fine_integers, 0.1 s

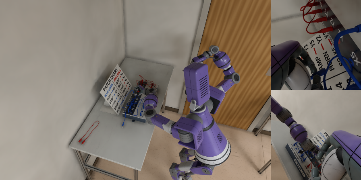R 286 -380 418, 17 21 -96, 58 77 27, 10, tips 18 29 107, 17 65 108, 7 44 74, -10 40 66. L 702 -80 134, 72 56 -42, -61 79 0, 1, tips 19 -34 107, 19 -56 108, 7 -45 64, -11 -43 57. Base. Camera -112 956 1466, 43 -57 -70, -80 -60 -1
28613,-37971,41780,9670,28669,3895,1028,1756,2913,10659,1744,6526,10769,651,4356,7389,-1023,4037,6616,70169,-7966,13376,-6570,19149,4216,96,1892,-3446,10666,1854,-5613,10782,680,-4472,6370,-1072,-4316,5667,0,0,0

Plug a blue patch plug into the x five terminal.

28612,-37969,41779,9671,28670,3894,1065,1681,2884,10654,1735,6467,10767,569,4322,7374,-1039,4031,6551,69948,-7937,11578,-6566,19135,4221,41,1895,-3841,10483,1874,-5272,10580,681,-4473,6385,-1071,-4313,5676,10,-9,0
